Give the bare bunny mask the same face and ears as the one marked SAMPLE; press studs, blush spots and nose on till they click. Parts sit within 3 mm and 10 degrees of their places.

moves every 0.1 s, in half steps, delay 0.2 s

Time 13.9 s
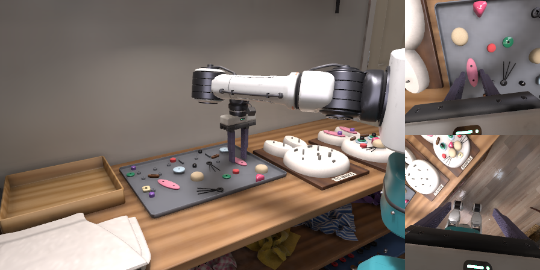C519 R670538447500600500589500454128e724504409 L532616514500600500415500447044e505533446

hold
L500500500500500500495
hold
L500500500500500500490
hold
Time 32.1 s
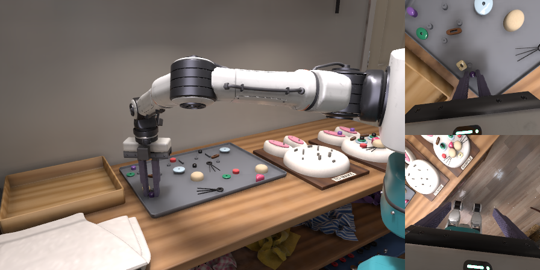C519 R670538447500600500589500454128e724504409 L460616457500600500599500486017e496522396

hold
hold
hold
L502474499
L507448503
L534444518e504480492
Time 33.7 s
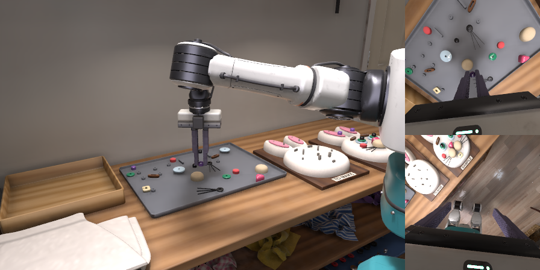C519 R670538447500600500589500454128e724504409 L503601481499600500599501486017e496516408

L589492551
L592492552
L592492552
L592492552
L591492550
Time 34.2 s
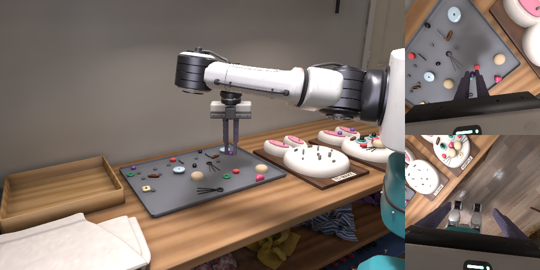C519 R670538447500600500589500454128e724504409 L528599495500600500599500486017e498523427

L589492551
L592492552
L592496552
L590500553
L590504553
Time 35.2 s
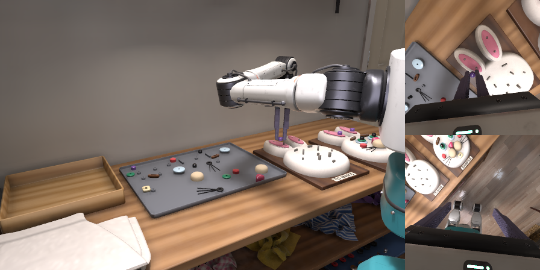C519 R670538447500600500589500454128e724504409 L575598522499600500599501486017e525541468

L500500500
hold
hold
L500508500
L500514500
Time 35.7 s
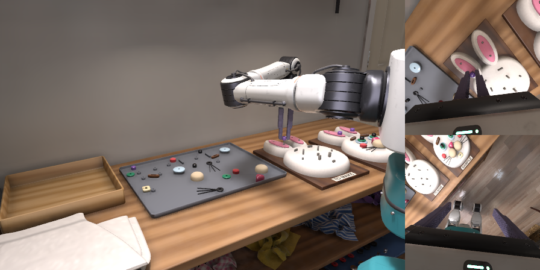C519 R670538447500600500589500454128e724504409 L576598523500600500599500486017e525541469

L500516500
L500514500
L500514500
L500514500
L500514500
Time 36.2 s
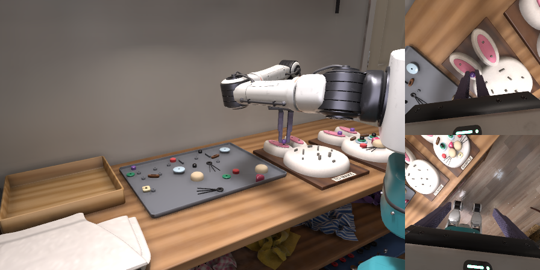C519 R669538447500600500589500454128e724504409 L576602523500600500599500486017e525542468

L500512500
L500510500
hold
hold
L500506500
L500502500500500500515
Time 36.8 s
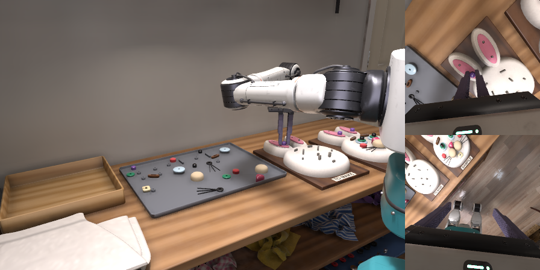C519 R670538447500600500589500454128e724504409 L577604523500600501599500486017e525542468

L500502500500500500509
hold
hold
hold
hold
hold
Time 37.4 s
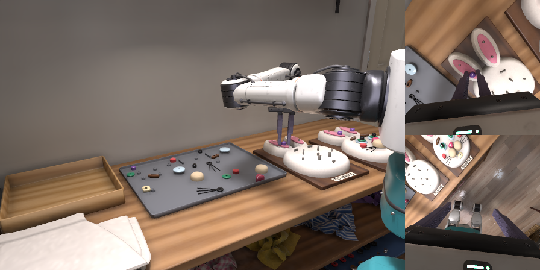C519 R670538447500600500589500454128e724504409 L577604523500600500599500486026e525542468

hold
L492474498500498500500
L476454497501496502500
L442462493504492502500
L412484486504488502500
L396498485506488501500
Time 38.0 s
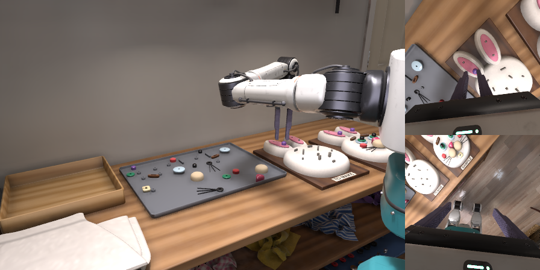C519 R670538447500600500589500454128e724504409 L570597522499600502599502490026e521540465

L395504486507488503500
L393506487507486503500
L393508487506486501500
L394508484506488501500
L394508484507488503500
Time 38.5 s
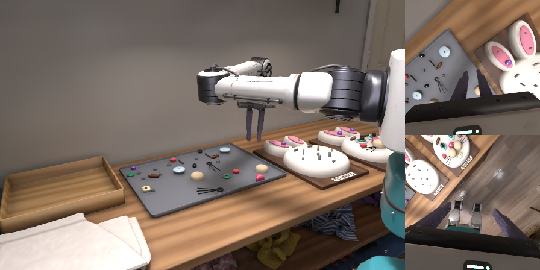C519 R670538447500600500589500454128e724504409 L541598518497600508600503502026e506532448

L395508486507486503500
L393510487507486503500
L393510487507486503500
L394508484507488503500e487484458
L395508486507488500500
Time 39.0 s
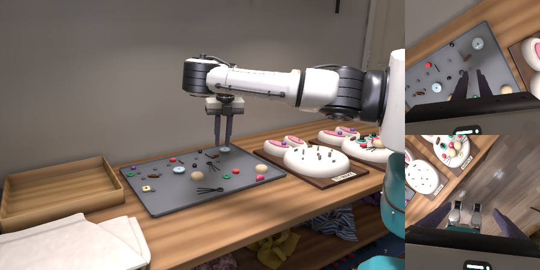C519 R669538447500600500589500454128e724504409 L511600514493599513599505515026e499524432

L393508487507486500504
L393510487507486503500
L395508486508488502500
L394508484508488502500
L395508486508486502497
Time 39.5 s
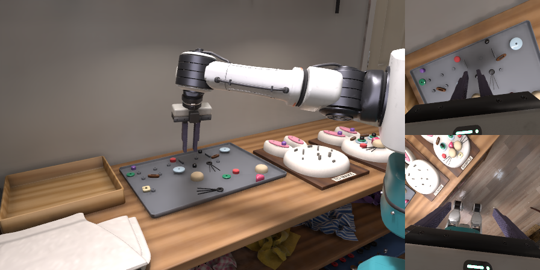C519 R670538447500600500589500454128e724504409 L479603509491598520596503529030e497521424

L393508487508486502500e497514499
L393508487508488502500e497522507
L395508486508488502507
L397508486507486500500
L411508489506488501500
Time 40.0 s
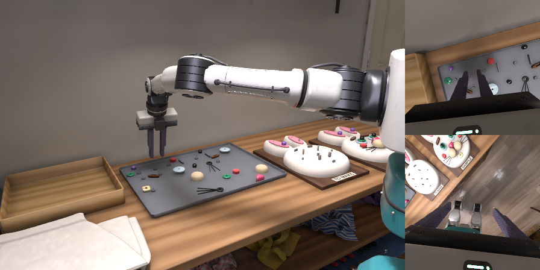C519 R669538447500600500589500454128e725504409 L452605506488596525592501539027e497525425

L432506492504492502500
L463502495
L487500499501498502500
hold
hold
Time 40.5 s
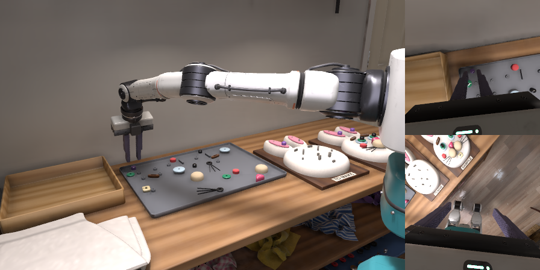C519 R670538447500600500589500454128e724504409 L437606504486595527589500545027e499529432

hold
hold
L501522502
L501542504
L498542508
L496528508500500500495
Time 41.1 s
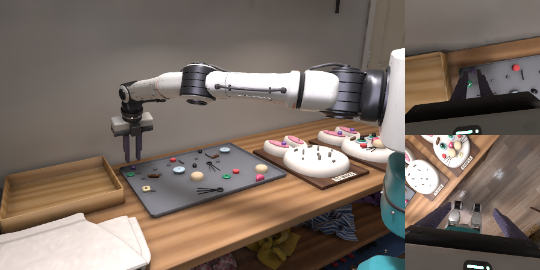C519 R669538447500600500589500454128e724504409 L437611504486595528589500545027e499531434

L497516507
L498510504
hold
hold
hold
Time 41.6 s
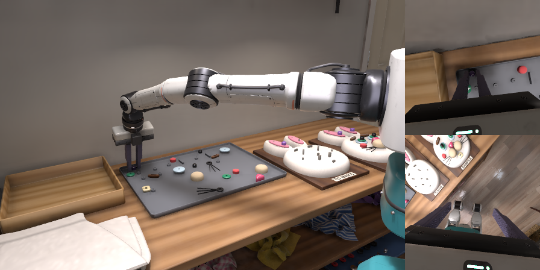C519 R669538447500600500589500454128e724504409 L437616505486595528589500545022e501533439

L500500500500500500495
hold
L500500500500500500491
hold
hold
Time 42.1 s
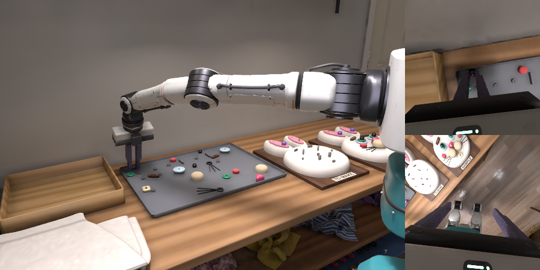C519 R670538447500600500589500454128e724504409 L437616505486595528589500545017e501533439

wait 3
L500474500
L504450499
L531448503
L559458509
L578468513e484472443
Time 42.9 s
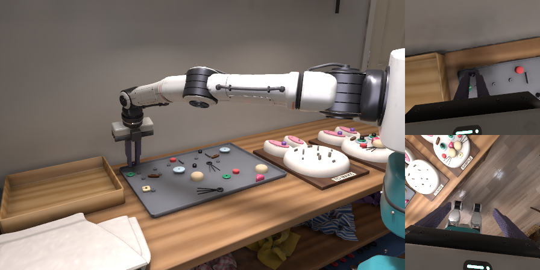C519 R669538447500600500589500454128e724504409 L438609505486595527589500545017e499529433

L595480516e491478453
L604490520e495482467
L608494518
L606494516
L606492516
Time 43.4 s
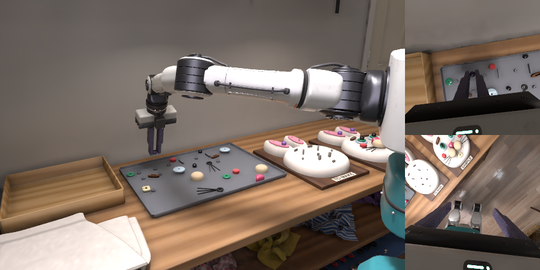C519 R670538447500600500589500454128e724504409 L462602510485595528589501545017e496522421

L606492516
L608494518
L608494518
L605492517e503512522
L605492517
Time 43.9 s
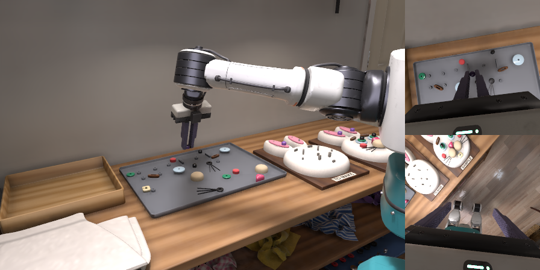C519 R670538447500600500589500454128e724504409 L494600515486595528589500545017e497520423

L605492517
L605494517
L605494517
L605492517
L605492517
